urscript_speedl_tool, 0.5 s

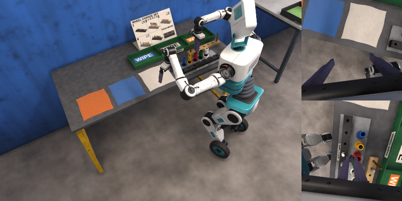R 286 1276 1654, 0 100 0, -46 0 89, 16. L 10 1245 1310, -16 98 13, 64 0 76, 128. Base. Camera 2264, -6 76 65, 100 8 0

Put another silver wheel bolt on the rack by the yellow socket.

speedl(in_tool([0.071, -0.074, 0.080, 0.00, -0.01, 0.00]), a=5) # right
rq_move(255) # right
speedl(in_tool([0.000, 0.000, 0.000, 0.00, 0.00, 0.00]), a=5) # left
rq_move(0) # left
set_base([0.000, 0.000, 0.000])
